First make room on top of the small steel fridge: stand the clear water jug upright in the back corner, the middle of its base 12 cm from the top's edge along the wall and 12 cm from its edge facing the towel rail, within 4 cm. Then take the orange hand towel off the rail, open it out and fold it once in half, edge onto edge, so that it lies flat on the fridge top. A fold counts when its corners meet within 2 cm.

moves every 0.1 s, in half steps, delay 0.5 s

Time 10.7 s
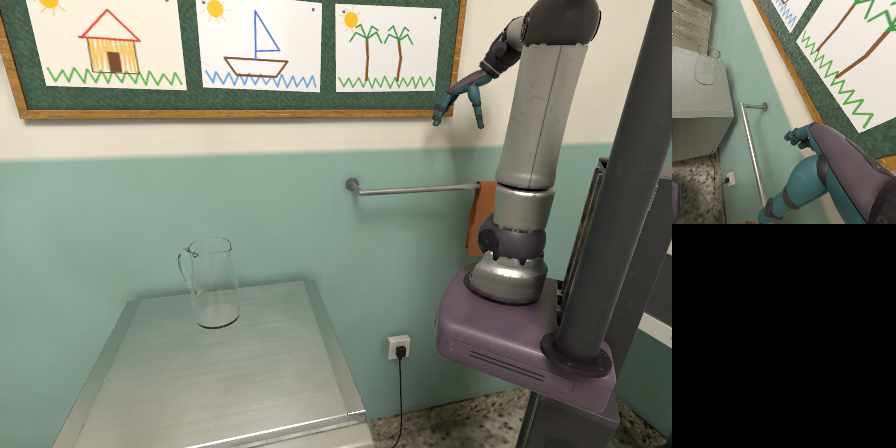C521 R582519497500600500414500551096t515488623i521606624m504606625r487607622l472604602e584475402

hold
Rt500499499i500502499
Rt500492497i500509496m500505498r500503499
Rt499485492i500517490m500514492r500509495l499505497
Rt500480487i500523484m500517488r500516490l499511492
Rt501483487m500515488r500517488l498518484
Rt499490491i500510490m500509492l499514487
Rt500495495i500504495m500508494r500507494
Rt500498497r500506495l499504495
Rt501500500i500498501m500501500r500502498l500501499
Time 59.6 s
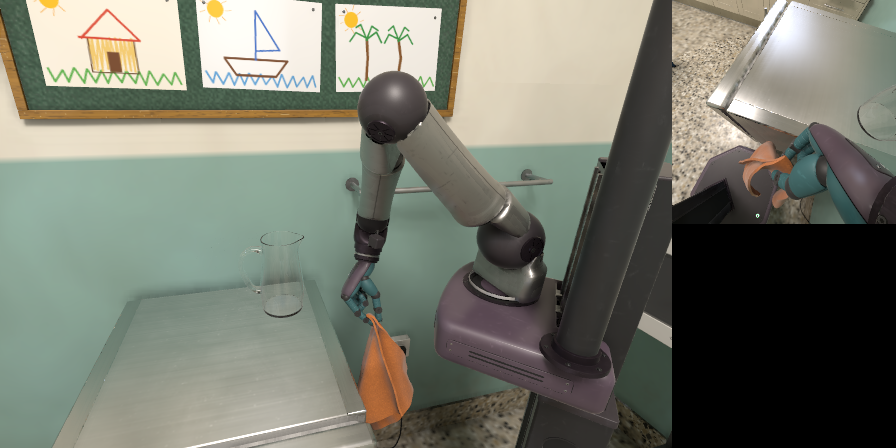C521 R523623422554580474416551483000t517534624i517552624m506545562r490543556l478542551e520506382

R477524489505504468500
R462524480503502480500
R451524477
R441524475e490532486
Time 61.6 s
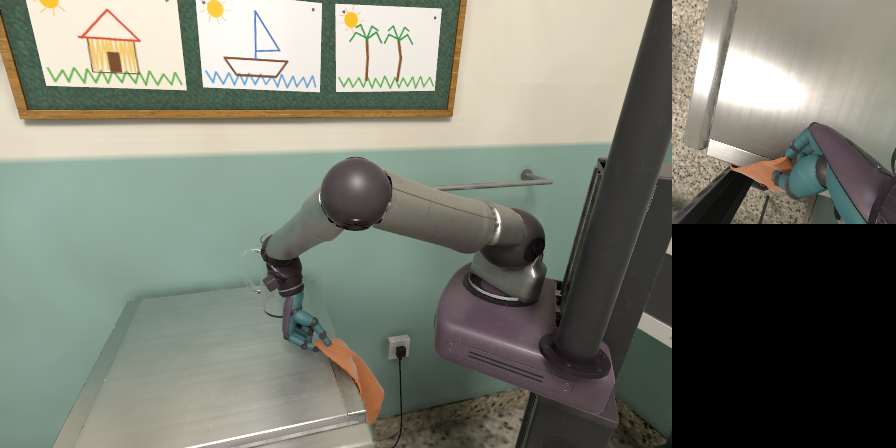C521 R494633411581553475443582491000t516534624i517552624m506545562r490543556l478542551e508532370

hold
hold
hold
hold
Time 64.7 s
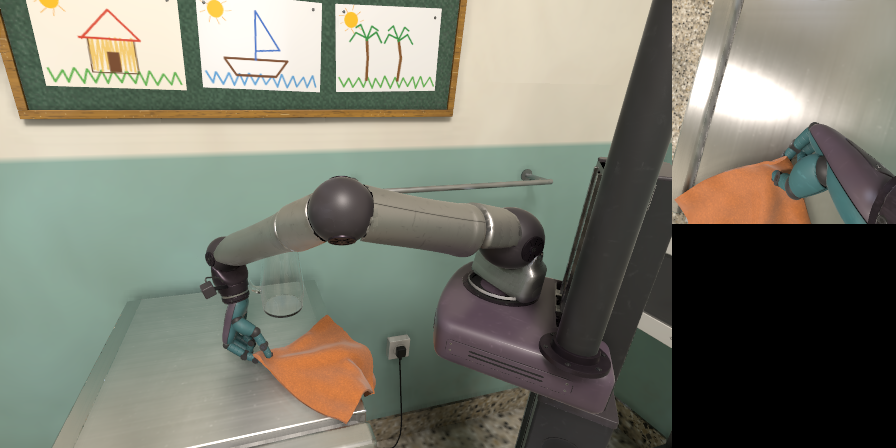C521 R459634402575562476435575491000t516534624i517552624m506545562r490543556l478542551e503541375

R430500482503504525500
R432500482503504523500
R441500486501502520500
R453500487502502516500
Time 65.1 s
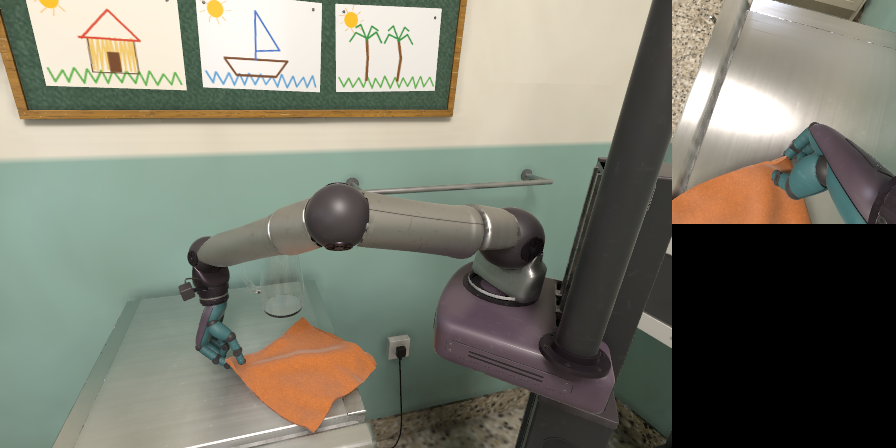C521 R445634398567571476426567491000t516534624i517552625m506545562r490543556l478542551e502544377

hold
R486498496
R498498500499500504500
hold
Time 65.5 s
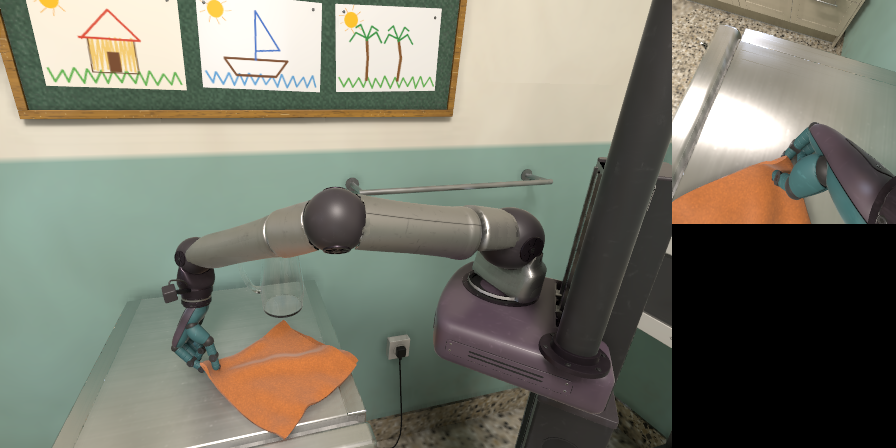C521 R433635395557579476418557493000t516535624i517552625m506545562r490543556l478542551e501546378

hold
hold
R493498505500502502500
R482498512501506504500
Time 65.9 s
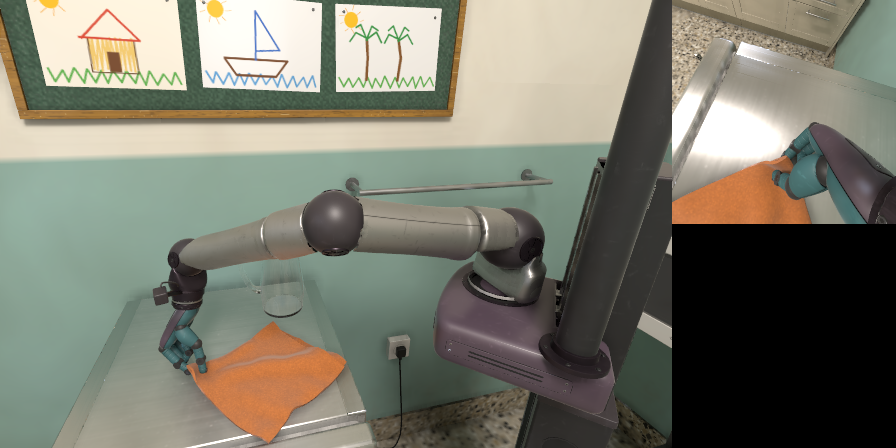C521 R429635394553581476416553494000t516535624i517552625m506545562r490543556l478542551e501546378

R469498522503510507500
R455500530503514508500
R448500535503516510500
R444502536502518512500e487534534
R445500534504516515500
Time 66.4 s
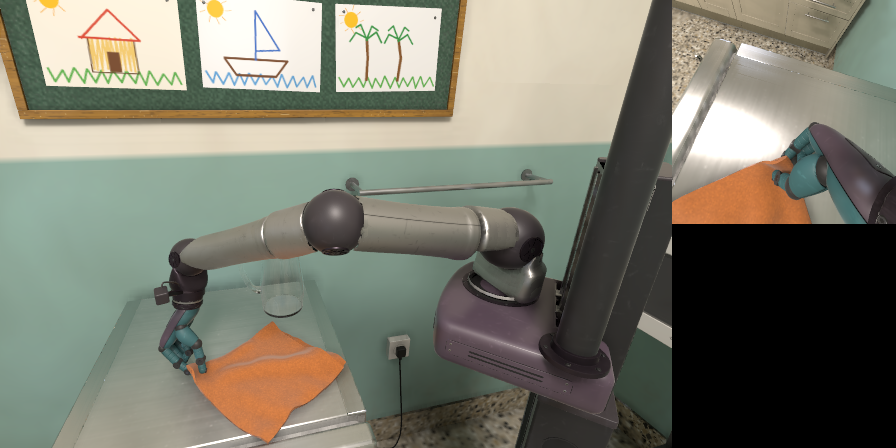C521 R429635395552582476415552494000t516535624i517552625m506545562r490543556l478542551e501546379

R445500532504516515500
R447500529506512515500
R449502529506510515500
R452504527506508517500
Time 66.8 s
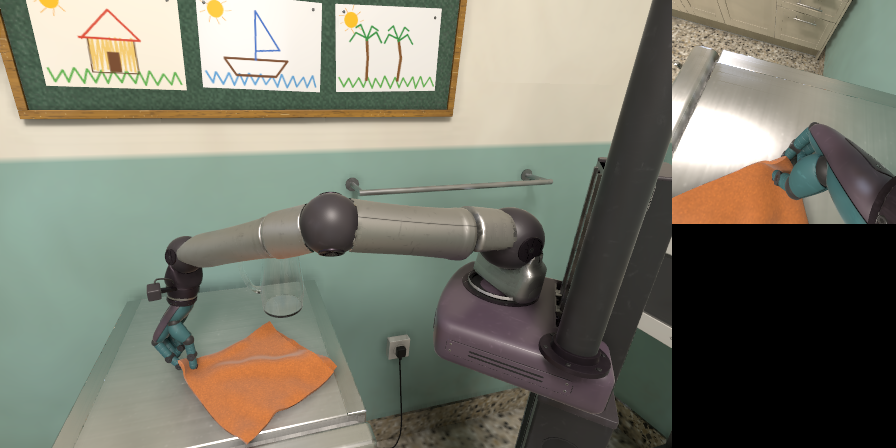C521 R421636399547584474413549501000t516535624i517552625m506545562r490543556l478542551e499550384

R452502527506508517500t500511497
R460502523506506515500
R469502518504506513500
hold
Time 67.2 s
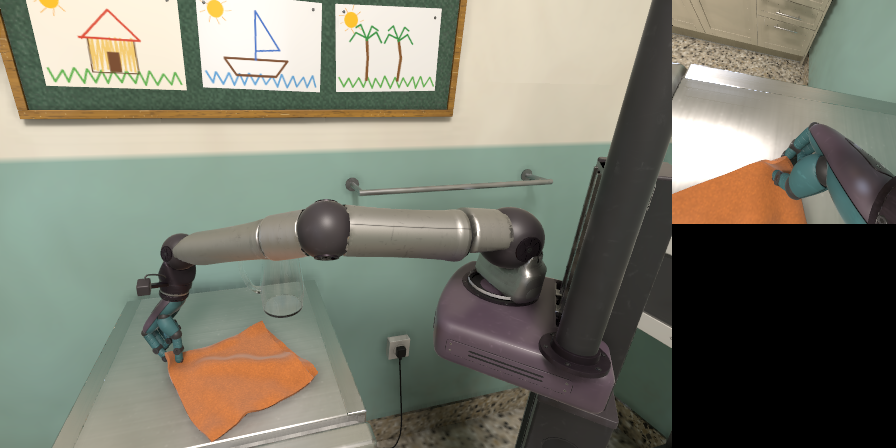C521 R412636404538588472410542510000t516535624i517553625m506545562r490543556l478542551e497555390

Ri502489496
R500500502
R502500502500500502500
hold
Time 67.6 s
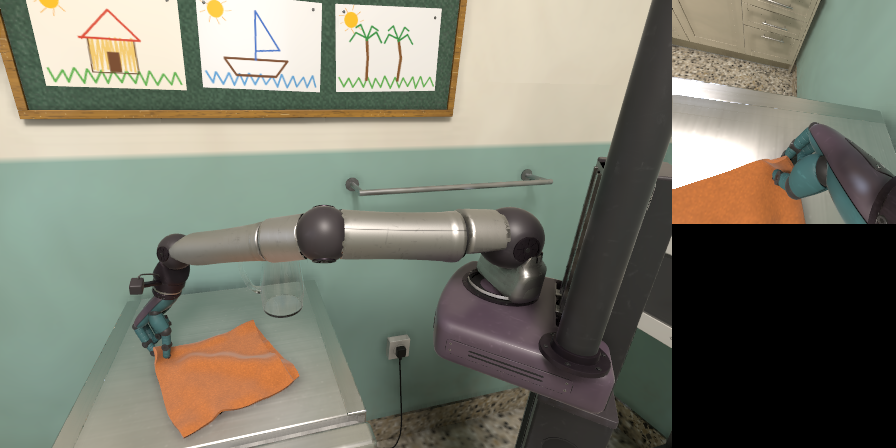C521 R403637409530592474407534515000t516536624i516554625m506545562r490543556l478542551e496558394

R502498500
R502498500t500508498i502491497m500500501r500500501l500500501
Rt499499499i500501499m500500504r500498503l500500503
Rt499489500i499513500m500499509r500499505l501498506
Rt498485501i498517500m500499507r500498505l501498507
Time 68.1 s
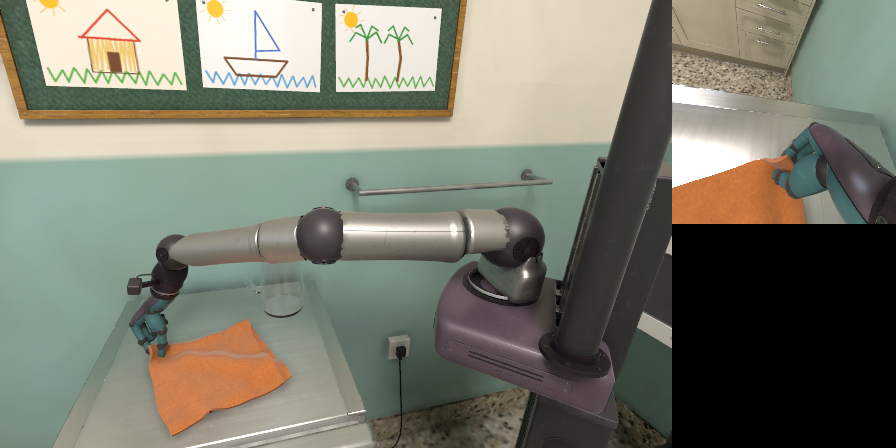C521 R402637410527593474406531516000t516536624i516554626m506545562r490543556l478542551e496559395

Rt498485501i498517500r500499504
Rt500492500m500500502r500500502l501499503
Rt500498500i499510500m500500502r500500502l500500501
Rm500500502r500500502l500500501
Ri499508500m500500502r500500502l500500501
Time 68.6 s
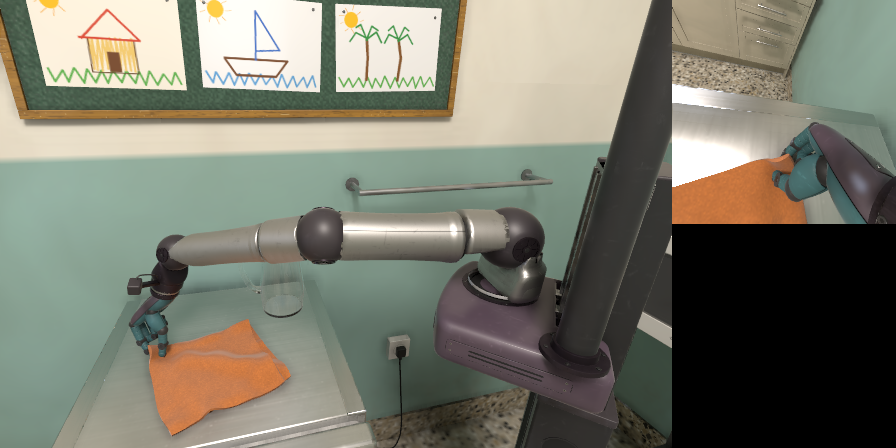C521 R401637410527593474406531516010t515528624i516563625m507544570r490541561l479540556e496559395

Ri499508501r500500502
Rm500500502
hold
hold
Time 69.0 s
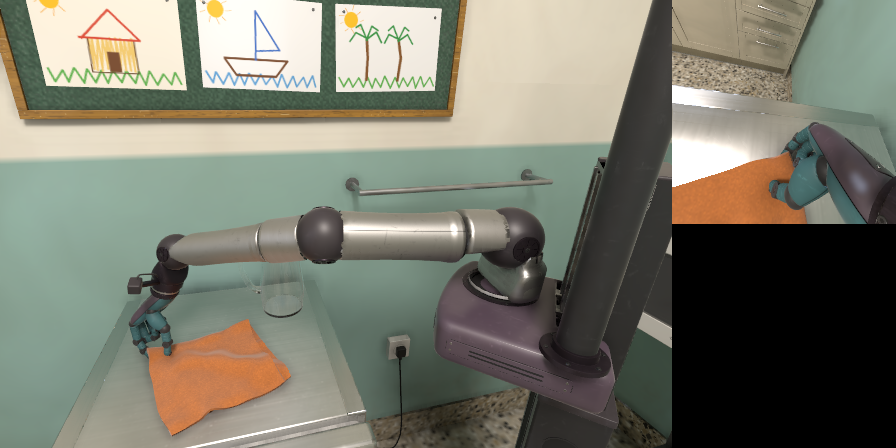C521 R401637409526593474406531516021t515521624i515571624m507544572r490541564l478539559e496558395

Ri499507502
R502500502
R496496501502500502500
R490490503505498507500
R483482504508498511500
R482466501512498518500i500504500
R486446500515498524500i500497499e512458447
R502430498518498529500i501494499e524434419
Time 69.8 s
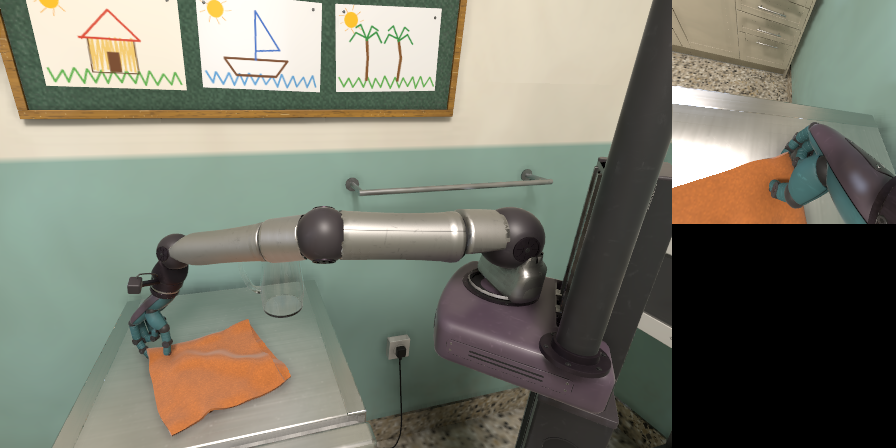C521 R401636409526593474406531516022t515521625i515572626m507544574r490541565l479539560e496558395

R527424496518498529500
R560426490517498523500
R595434485516496514500
R620442481513496508500i500499500e573386414
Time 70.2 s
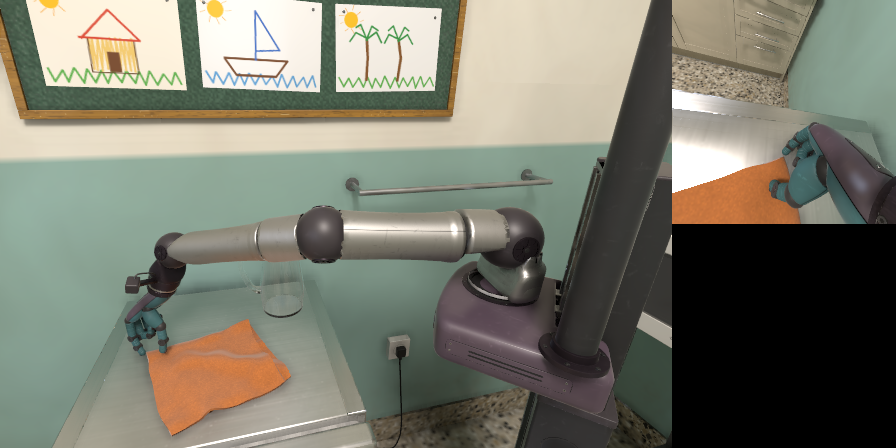C521 R398634410520596479404524516025t515521625i514579626m507544575r490541565l479539560e497555391

R633448477511496506500e584388421
R639450478512496504500e590392434
R641450478512496504500e595396445
R642458480510496501500e597402459
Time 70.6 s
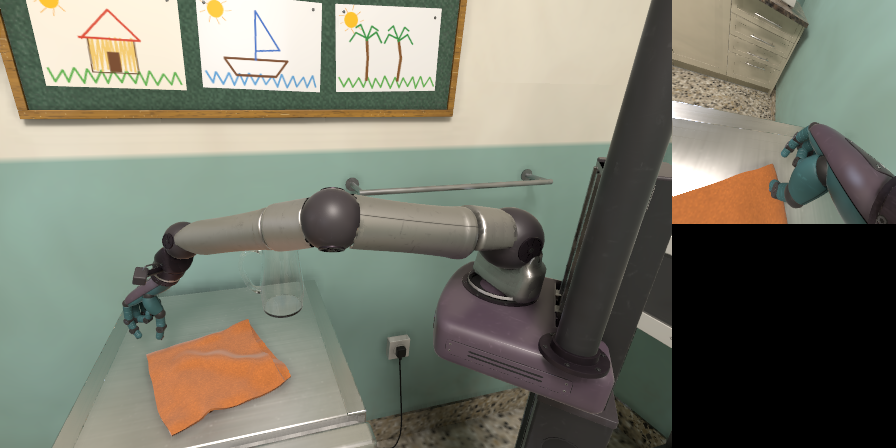C521 R402622409505599489402507517022t515521625i515573625m507544575r490541565l479539560e504539375

R642468480508496501500e595408473
R644482482e591416485
R646494485502496500500e588422494
R648502485e585432500
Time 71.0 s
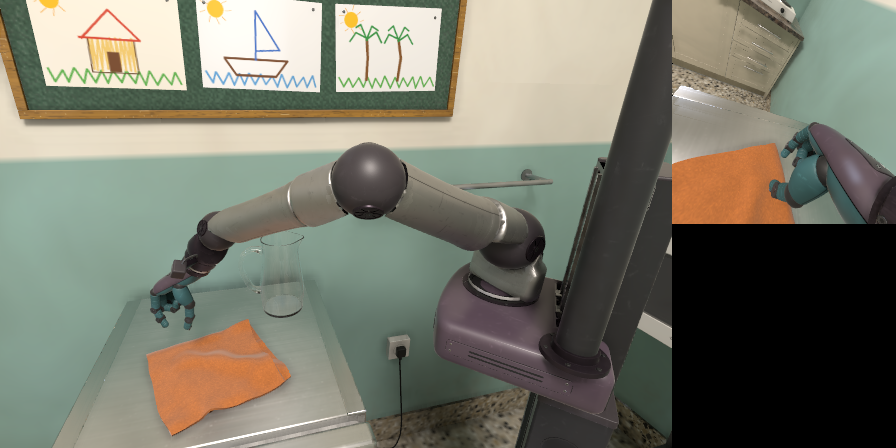C521 R422613406501600496401502515022t515521625i515573625m507544575r490541565l479539560e518520364

R648506485500496498500e583442500
R648506485e584452494
R647508487
R635506489500498498500
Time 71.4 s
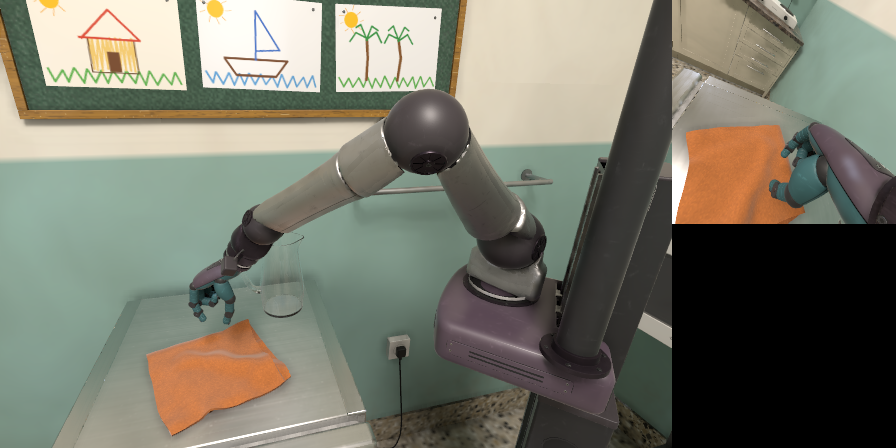C521 R444608403500600500401500513022t515521625i515573625m507544575r490541565l479539560e533505360

R613506490
R580504493500498500500
R545504496
R520502501
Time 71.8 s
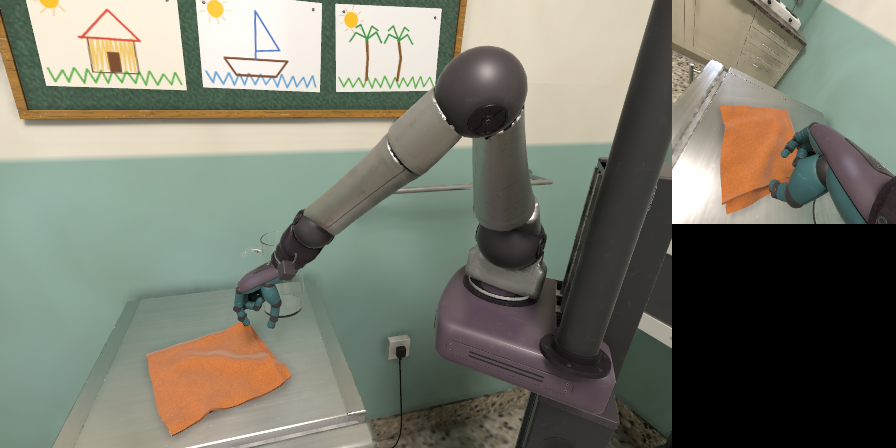C521 R468609400500600500401500511022t515521625i515573625m507544575r490541565l479539560e547496359

hold
hold
hold
R491506509500508500500t500491500i500509500
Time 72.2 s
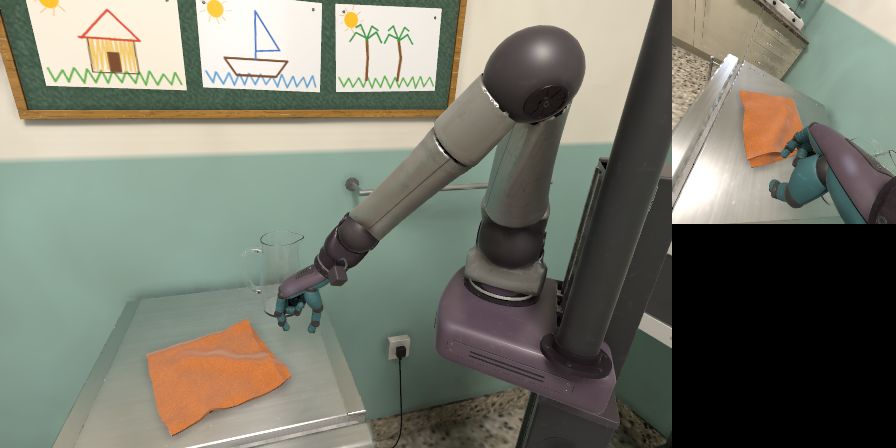C521 R485610398500600500401500510022t515521625i515573625m507544575r490541565l479539560e556494357

R477514519500516500500
R459526532500528502500
R446536541500536502500
R437542547501542504500
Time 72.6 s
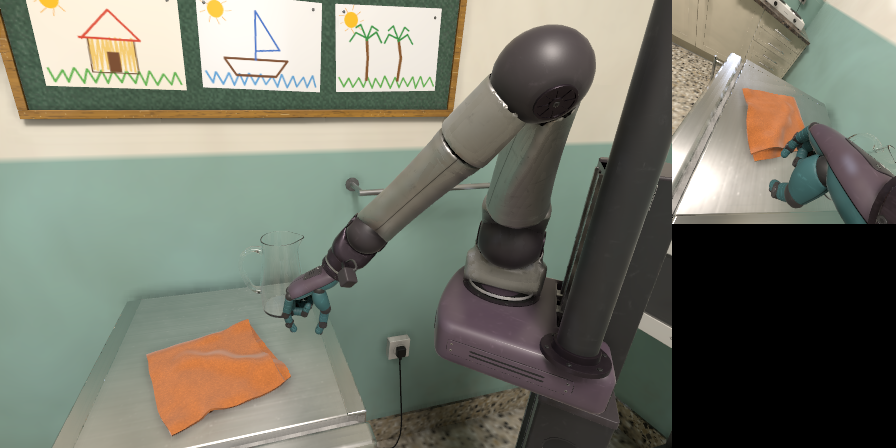C521 R486610398500600500401500510022t515521625i515573625m507544575r490541565l479539560e557494356

R434544551501544504500
R434544551501544504500
R434542551501544504500
R434542551501544504500
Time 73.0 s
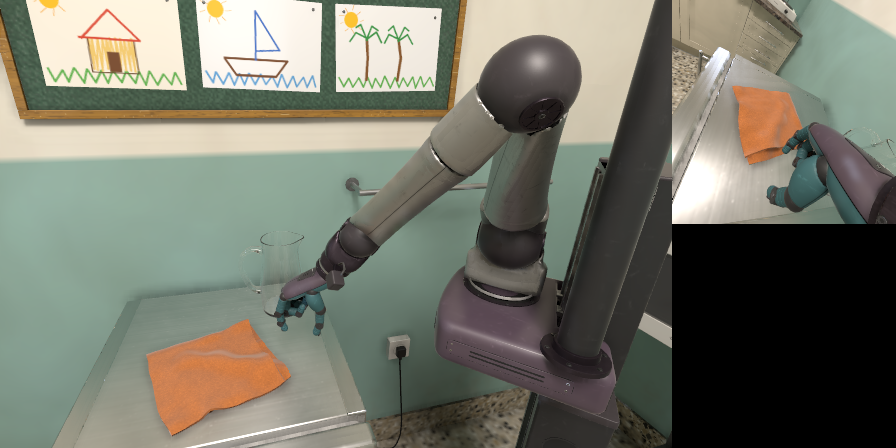C521 R481614402499600500403499523035t515513625i515581625m507544575r490541565l479539560e550499354

R434542549503544505500
R443536542503538505500
R455528534502532502500
R473516522
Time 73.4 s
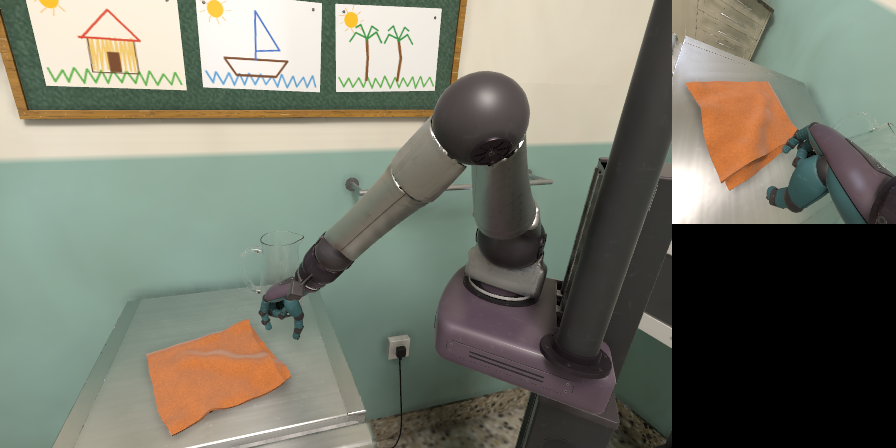C521 R470621410498600501411498546035t515512625i515581625m507544575r490541565l479539560e537507354

R486506512500510502500
hold
hold
hold
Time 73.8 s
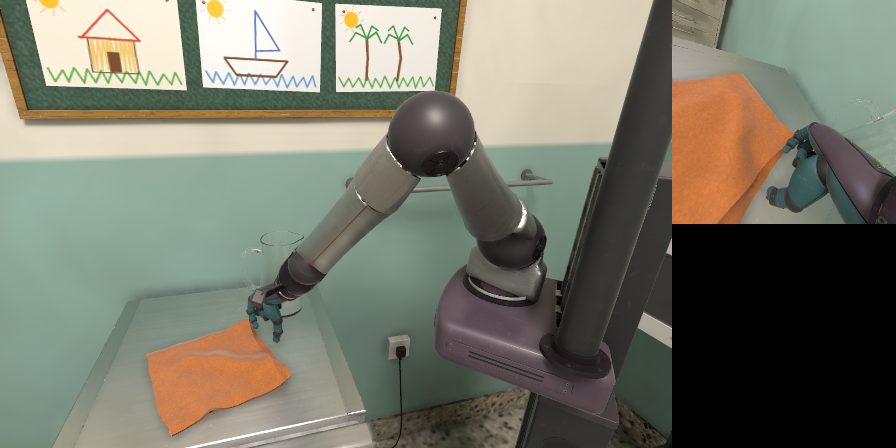C521 R460628417497600503424496564035t515512625i515581625m507544575r490541565l479539560e527511361

hold
R497510504500498500500
R493522505500494500500
R491532507500492500500
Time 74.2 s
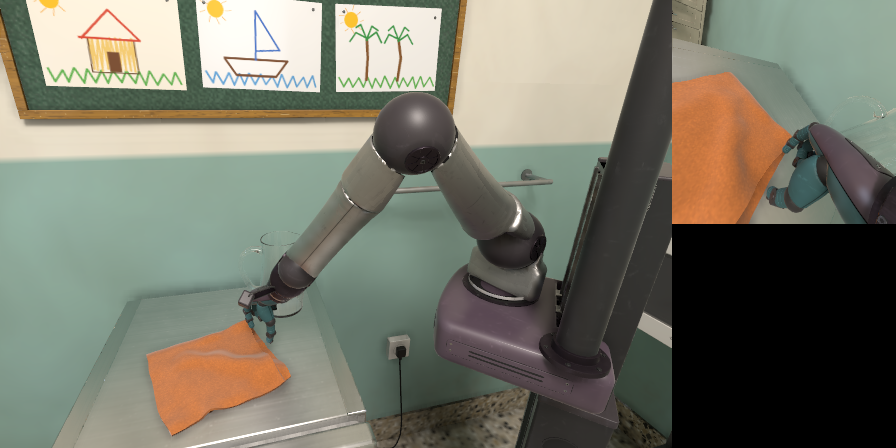C521 R458629419496600503426495568035t515512625i515581625m507544575r490541565l479539560e525511363

R491536507500492500500
R493532505e484548473
R497528504e487542480
R500522502e490534482
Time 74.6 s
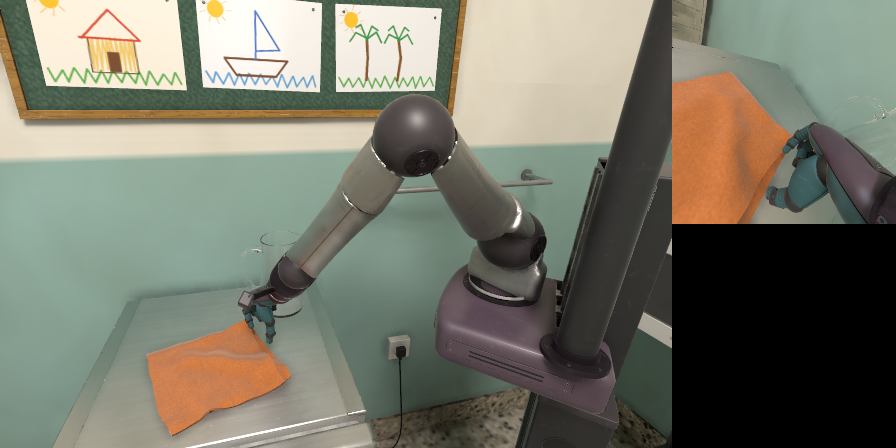C521 R457630419496600503426495567035t515512625i515581625m507544575r490541565l479539560e524513362

R502518500e494526487
R502512500e495518491
Re497510495
hold
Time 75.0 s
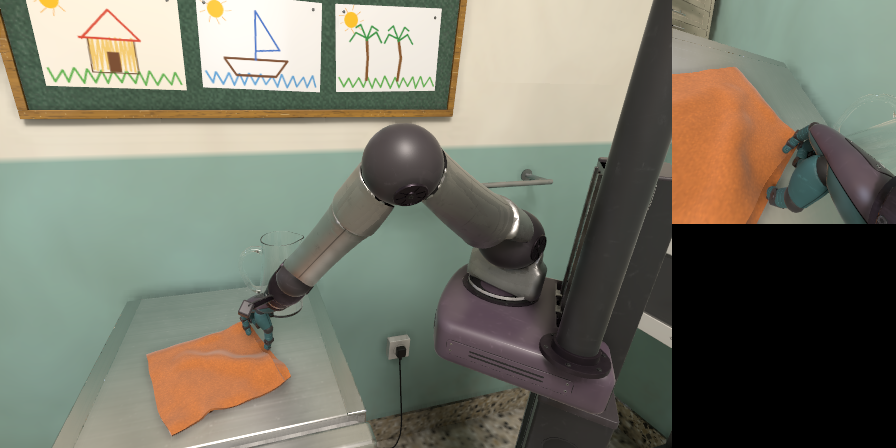C521 R456636420497600503424495564035t515512625i515581625m507544575r490541565l479539560e521521358

Rt501500500
hold
hold
R504506503498500498500
